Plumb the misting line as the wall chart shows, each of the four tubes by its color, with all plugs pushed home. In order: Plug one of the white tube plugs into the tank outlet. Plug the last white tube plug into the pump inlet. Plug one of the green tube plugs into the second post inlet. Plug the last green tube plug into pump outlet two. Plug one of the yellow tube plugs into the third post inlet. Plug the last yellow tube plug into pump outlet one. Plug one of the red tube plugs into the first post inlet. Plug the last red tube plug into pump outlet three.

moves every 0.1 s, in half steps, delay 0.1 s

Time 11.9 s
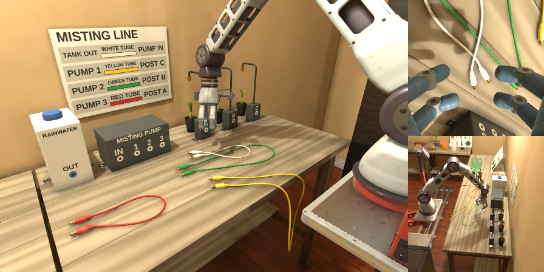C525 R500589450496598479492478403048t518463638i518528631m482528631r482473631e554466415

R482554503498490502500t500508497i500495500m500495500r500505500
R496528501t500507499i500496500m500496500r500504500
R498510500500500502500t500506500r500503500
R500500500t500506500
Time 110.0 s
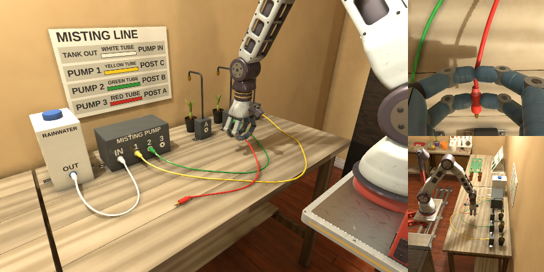C525 R529597452498600502422500438000t519493631i518506631m482511630r482488630e566456411

R421524568
R443522554
R460516536
R481508518
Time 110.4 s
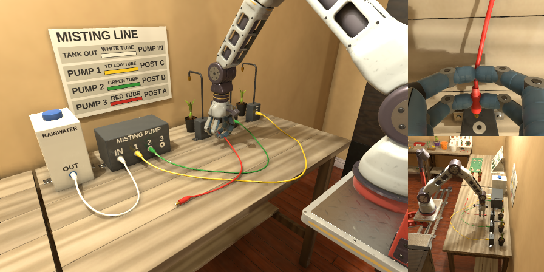C525 R513602466499600503422500438000t519493631i518506631m482511630r482488630e556468419

hold
R500500500
hold
hold
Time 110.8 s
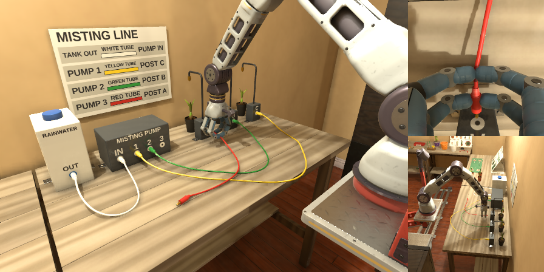C525 R510603468498600503422500438000t519493631i518506631m482511630r482488630e555470421

hold
R495500505
R490502512
R487502515
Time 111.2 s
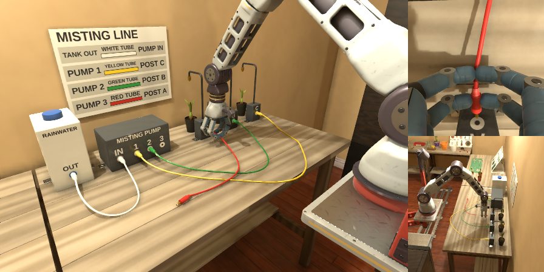C525 R510603469498600503422500438000t519493631i518506631m482511630r482488630e554470421

R488500512
R490498512
R492498510
R493498507
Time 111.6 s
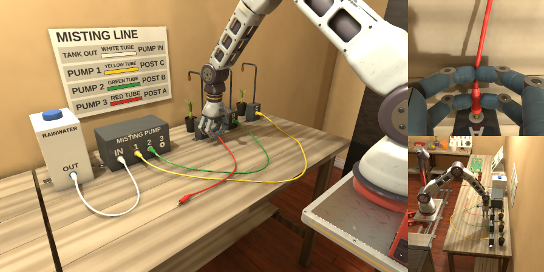C525 R507603471498600503422500438000t519493631i518506631m482511630r482488630e553472422

hold
hold
hold
R495498507
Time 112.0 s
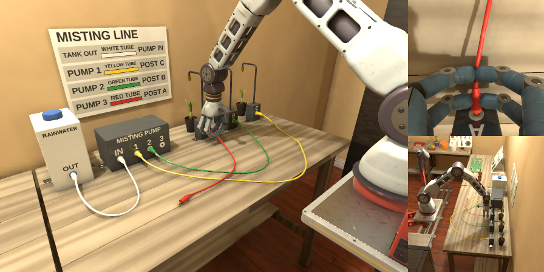C525 R507603472498600503422500438000t519493631i518506631m482511630r482488630e553473423

R490496512
R487496515m500471476
R485496517
R487496515t500521482
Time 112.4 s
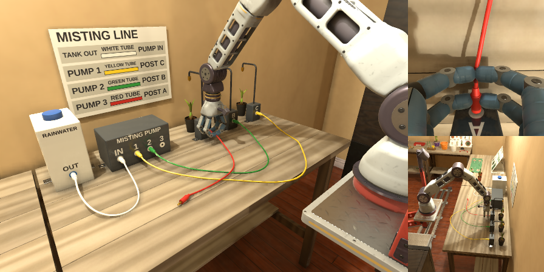C525 R506603473499600502422500438000t519493631i518506631m482511630r482488630e552473423

hold
R493498507
R496498503
hold
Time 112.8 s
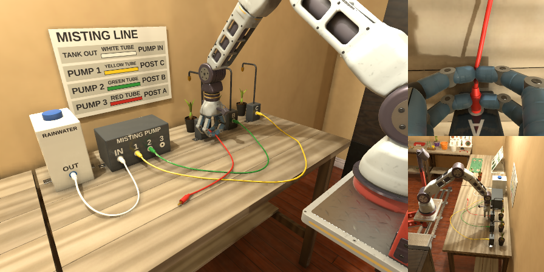C525 R505603474498600503422500438000t519493631i518507631m482511630r482488630e552474424

hold
R500498500
R502498498
hold
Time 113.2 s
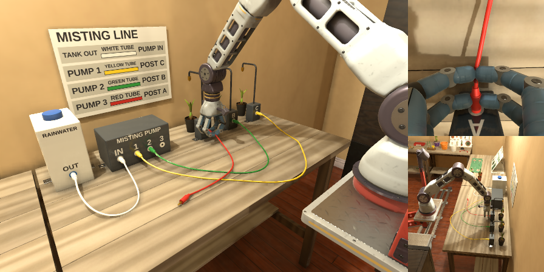C525 R506603474498600503422500438000t519493631i518507631m482511630r482488630e552474423

R501498496
hold
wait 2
R500500500
hold
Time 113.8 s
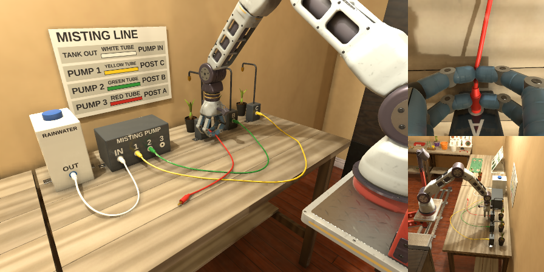C525 R505603474498600503422500438000t519493631i518507631m482511630r482488630e552474423

hold
hold
R500500500
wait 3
Rt500520483i500470474m500472477
R502498498t500513488i500479483m500480485r500522484
R504496497t500499496i500498495m500496495r500506495
Rt500490499i500511500m500507500r500495500
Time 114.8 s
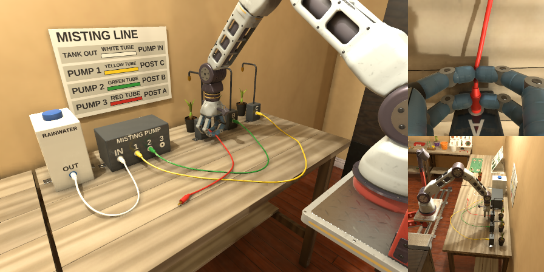C525 R506603474498600503422500438000t519492631i518506630m482511630r482488630e552473423

Rt500489500i500513500m500508500r500493500
Rt500489502i500514502m500508502r500492501
Rt500496501i500506501m500504501r500496501
Rt500500501i500501500r500499500
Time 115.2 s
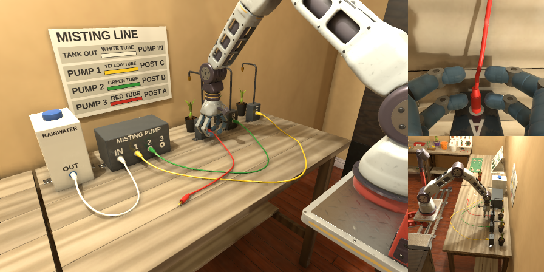C525 R506603473498600503422500438023t519480630i518519630m482519631r482481631e553473423

Ri500499500
R500500498m500499500r500501500
R500498498i500499500
R500494500
R502488498
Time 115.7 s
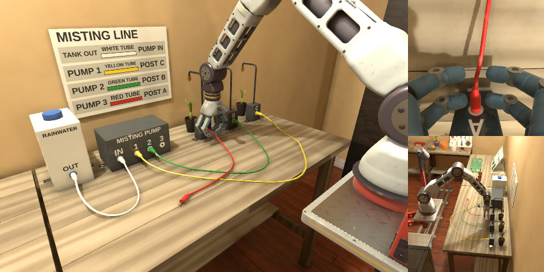C525 R506602473498600503422500438022t519481631i518519630m482519631r482481631e553473423

R506474487
R510458470500494500500
R504454436500472500500
R494462403500450500500
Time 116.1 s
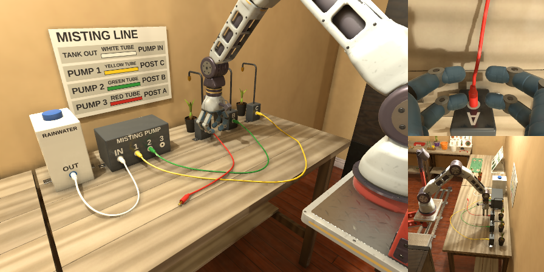C525 R507596469498600503424500435021t519481631i518519630m482518631r482481631e555469420

R482478383500432500500
R475492381498424500500
R471500379498422498500
R471502379500422498500
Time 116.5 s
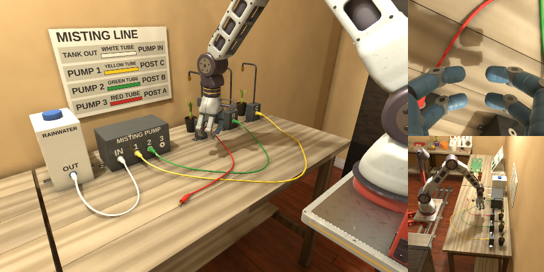C525 R503592446496600502463500407021t519481631i518519630m482518631r482481631e556460407

R469502380500422500500
R469504382498422500500
R467502382498422500500
R467502382498422500500
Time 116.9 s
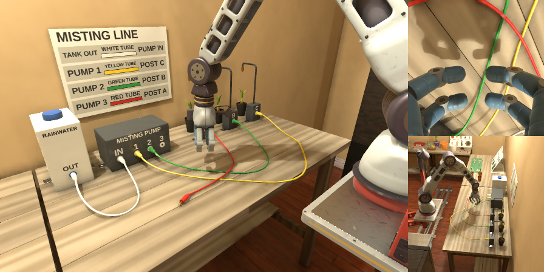C525 R497593421497600500518501402021t519481631i518519630m482518631r482481631e552457395

R469500380500422500500
R472504383500422500500
R474516393498426500500
R477530411498438498500
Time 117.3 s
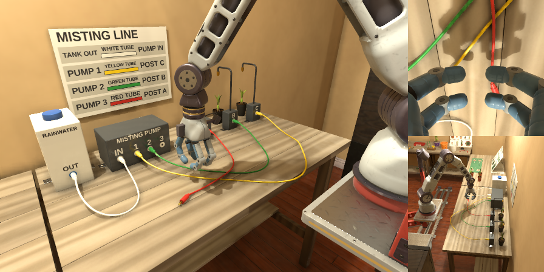C525 R490594397497600499568501426021t519481631i518519630m482518631r482481631e548456383

R485540442498458500500
R493540473498478500500
R499526494
hold
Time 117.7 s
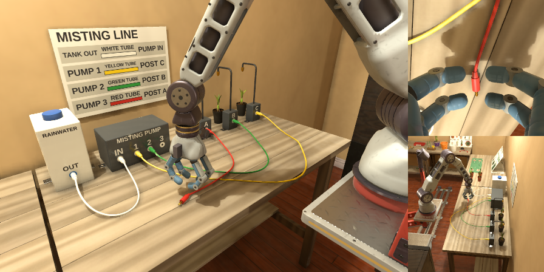C525 R488601386498600497585500447021t519481631i518519630m482518631r482481631e542460377

hold
R498512502500500502500
R498526502503498504500
R498538502503496504500
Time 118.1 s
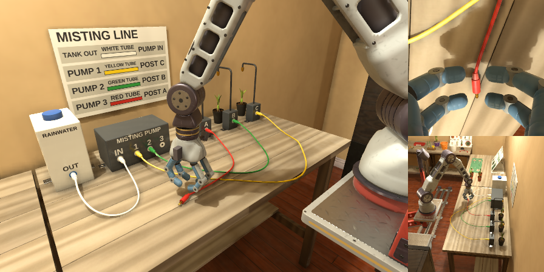C525 R487603387497600497585501447021t519481631i518519630m482518631r482481631e541461378

R498540502503494506500
R498536502
R500524500
R500512500
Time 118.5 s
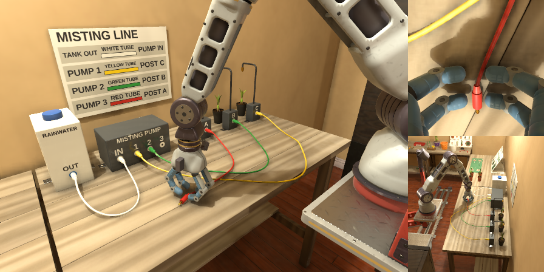C525 R487610387495600499586504449021t519481631i518519630m482518631r482481631e536465378

hold
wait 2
Rt500503499i500497500m500497500r500504500
Rt500505499i500495500m500495500r500505500
Rm500495500r500505500
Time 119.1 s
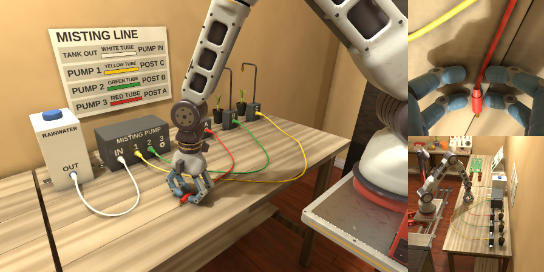C525 R487611387495600499586504449020t519482631i518518630m482518631r482482631e535466379

Rt500503500i500495500m500495500r500505500
Rt500503500i500495500m500495500r500505500
Ri500495500m500499500r500501500
Rt500503500i500495500
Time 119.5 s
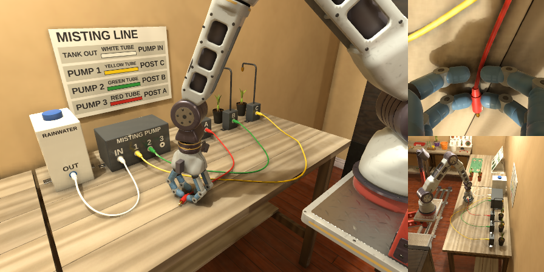C525 R487611387495600499586504449009t519487630i518512630m482513631r482487631e535466379

Rt500504500i500495500m500501499r500500499
Rt500504500i500495500
Rt500504500i500495500
Rt500504500i500495500
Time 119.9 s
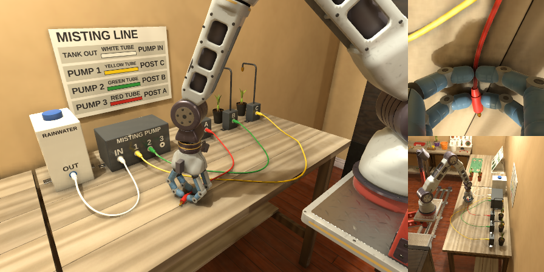C525 R487611387495600499586504449000t519491630i518507631m482513631r482487631e535466379

Rt500504500i500494499
Rt500505499i500498499
Rt500504496i500492494m500494497r500506497
Rt500504496r500507497
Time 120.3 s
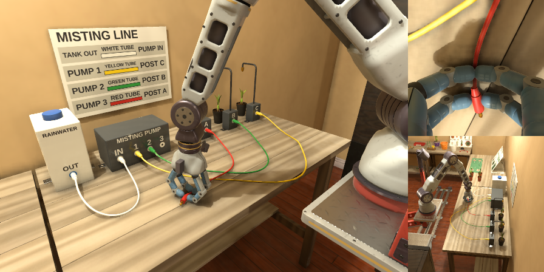C525 R487611387495600499586504449000t519492632i518506633m482514630r482487631e535466379

hold
Rt500505497i500491495m500493498r500507497
Rt500506496i500490494m500493497r500508496
Ri500489494m500492496
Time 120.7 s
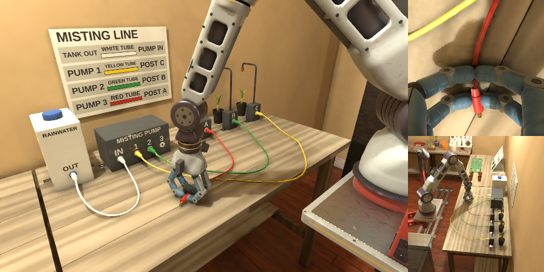C525 R487611387495600499586504449000t519492631i518506632m482513630r482488630e535466379

Rt500507495i500488493m500491495r500509495
Rm500490495r500510495
Rt500508494i500487491m500490494r500511494
Rt500509494i500486491m500489494r500512494
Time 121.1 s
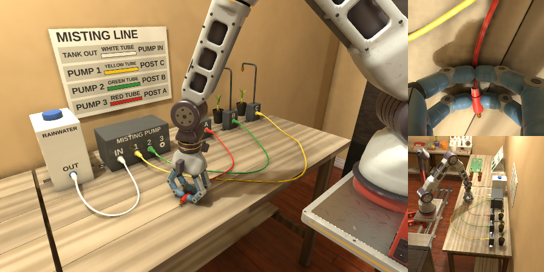C525 R487611387495600499586504449000t519492631i518506632m482513630r482488630e535466379

Ri500485490m500488493r500513493
Rm500487493
Rt500510493i500484489r500514492
R498500498i500483489m500486492r500515492
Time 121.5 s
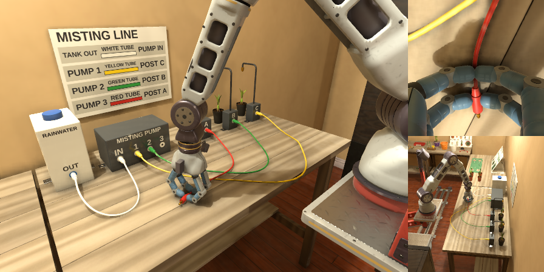C525 R487611387495600499586504449000t519492632i518506632m482512630r482488630e535466379

R498496498t500511492i500482488m500485491r500516491
R498482498t500512492i500482487r500516490
R498466500500506500500t500512491i500481486m500484490r500517489
R497450507500524500500t500513491i500480486m500483490r500518489
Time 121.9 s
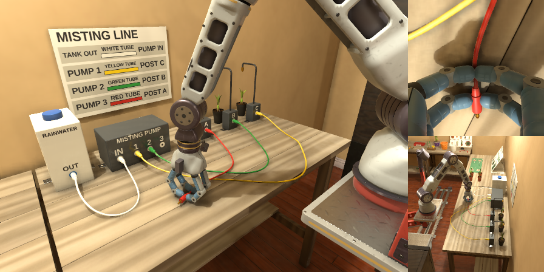C525 R487610387495600499586504449000t519492632i518506632m482512630r482488631e536465378

R495440515500544498500t500513490i500479485m500482489r500519488
R491442530500560498500t500514490i500479484
R486452545500568498500t500514489i500478483m500481488r500520487
R483466558498572500500t500515489i500477483m500480487r500521486
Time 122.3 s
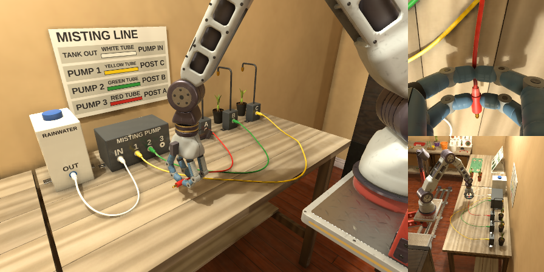C525 R486599390495600500569503428000t519492632i518506632m482512630r482488631e542459378

R484480564498572500500i500477482
R482490567498572498500t500516488i500476481m500479486r500522485
R480496567500570498500m500478485r500523484
R479496569500570500500t500517487i500475480
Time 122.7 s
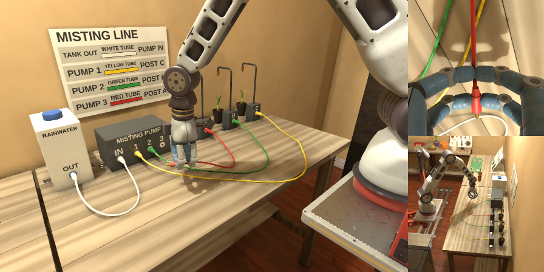C525 R482594403496600501525502403000t519492632i518506632m482512630r482488631e544459384

R479496569500572500500i500474479m500477484r500524483
R479502569500572500500t499518486i500474478m500476483r500525482
R478508567500572500500i500473477r500526481
R477514563498572502500t500519485m500475482
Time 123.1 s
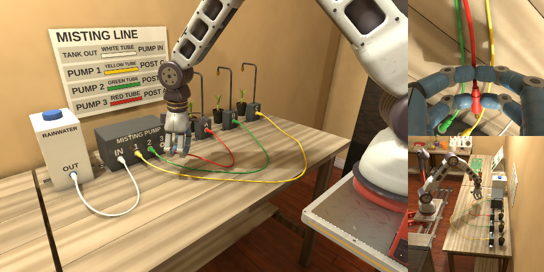C525 R478593417497600502474501403000t519493632i518505632m482512630r482488631e542463391

R475520560498570502500t500519484i500472476m500474481r500527480
R474530554500564500500i500471475m500474480r500528479
R472536546500554500500t500520483i500471474m500473479
R476536535500532502500i500470473r500529477
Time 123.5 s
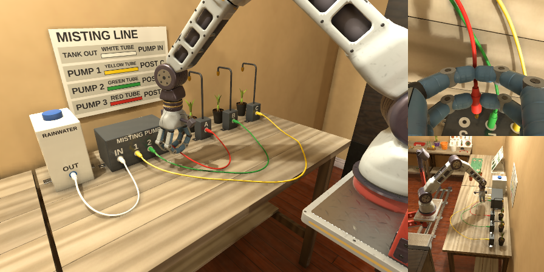C525 R473597429498600502432500427000t519493632i518505632m482512630r482488631e537470398

R481530526500512502500t500521482i500470472m500472478r500530477
R488518514t500521481i500469471m500471477r500530476
Rt500522481r500531475
Rt500522480i500468470m500470476r500531474
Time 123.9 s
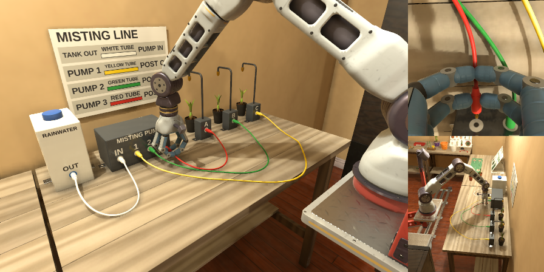C525 R469604435498600503422500438000t519493632i518505632m482512630r482488631e533477402

hold
R500500500
R495500507
R490498514
R487498517
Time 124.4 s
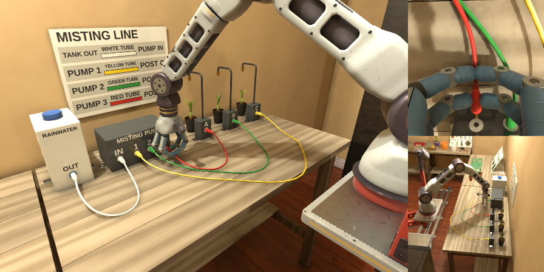C525 R469604436497600503422500437000t519493632i518505632m482512630r482488631e533477402

R488498514
R490500512
R492498510
hold
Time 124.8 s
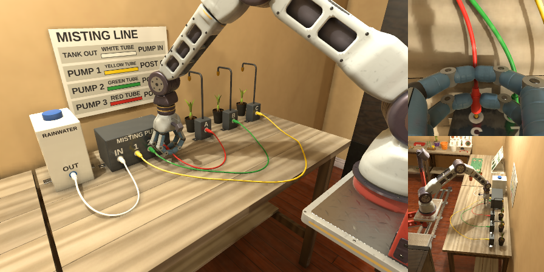C525 R467603438498600503422500437000t519493632i518505632m482512630r482488631e532479404

hold
Rr500532474
hold
R496498503
R493498507
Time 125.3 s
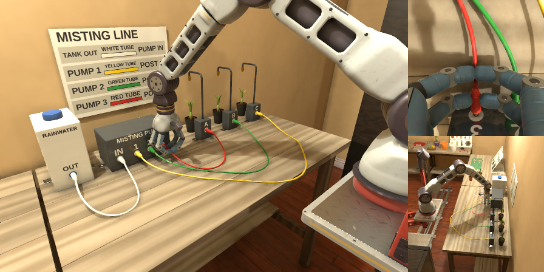C525 R466603439498600503422500437000t519493632i518505632m482511630r482487631e532480404

R490498514
R487496517r500532473
R483496519
R485496519
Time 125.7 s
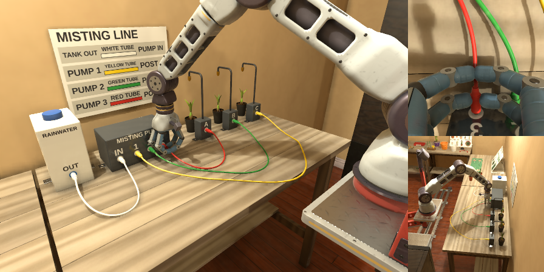C525 R465603440498600502422500437000t519493632i518505632m482511630r482487631e531481404

hold
R494498509
R497498505
R498498502
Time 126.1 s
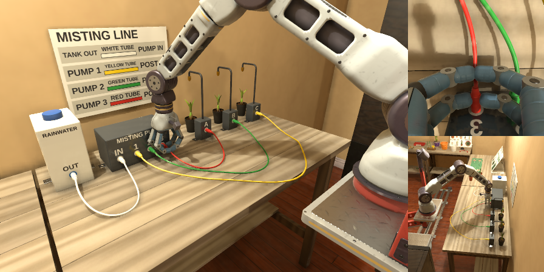C525 R465603441498600503422500437000t519493632i518505632m482511630r482488631e531481405

hold
hold
R500498502
R502498500
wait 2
Rr500531474
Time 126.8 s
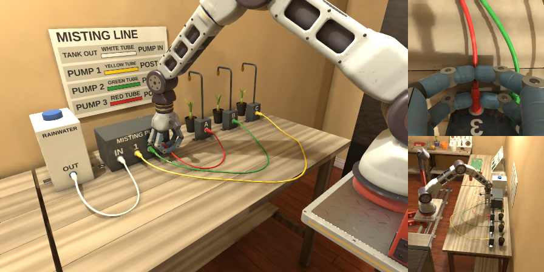C525 R465603441498600503422500437000t519493632i518505632m482511630r482488632e531481405

Rt500516486i500477479m500477483r500525481
R504498499t500502494i500495492m500492494r500509493
Rt500492498i500510498m500504500r500497499
Rt500490499i500512499m500505500r500495499
Rt500490501i500513501m500506500r500494500
Rt500496500i500506501r500496500
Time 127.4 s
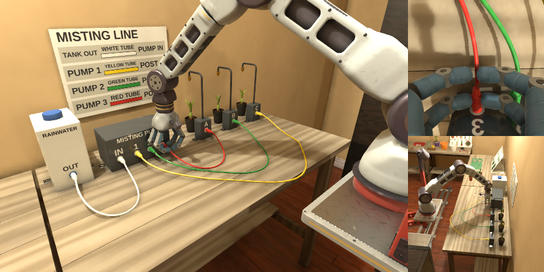C525 R465602441498600503422500437009t519487630i518511629m482514630r482486630e532480405

Ri500501500m500501500r500499500
Rt500501500i500499500
hold
R500498498
R500496500
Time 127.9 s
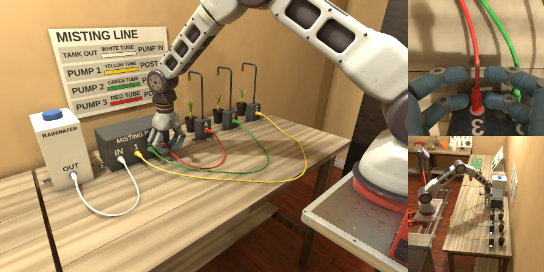C525 R465602441497600503422500437018t519483630i518517630m482517630r482483630e532480404

R500490498
R506476491
R516458479
R532446463
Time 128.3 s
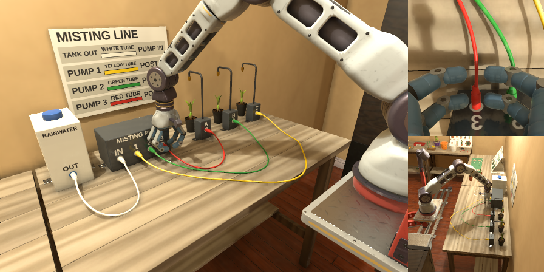C525 R466599439497600503422500437018t519483630i518517630m482517630r482483630e533479404

R542446451
R540456452
R527474462
R514490479
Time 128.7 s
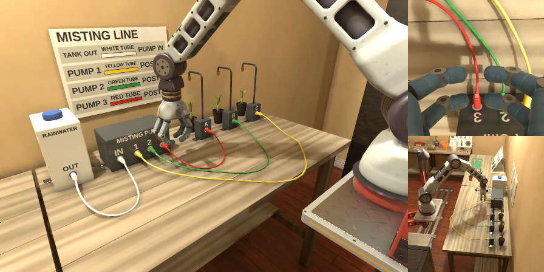C525 R474589430497600503422500437018t519483630i518517630m482517630r482483630e540467397

hold
hold
hold
R508486488t500498500i500502500m500502500r500498500
R519470474t500494500i500506500m500506500r500494500
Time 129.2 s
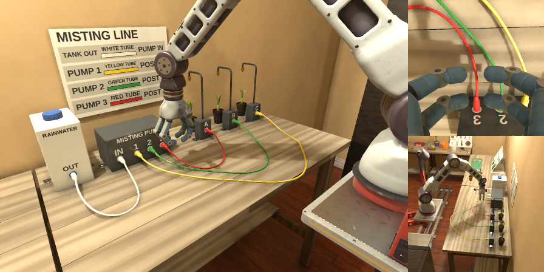C525 R475588428497600503422500437018t519483630i518517630m482517630r482483630e542465395

R533446459t500491500i500509500m500509500r500491500
R540436452t500490500i500511500m500511500r500489500
R541432447t500490502i500511502m500511502r500489502
R538440452t500489506i500512506m500511506r500489506
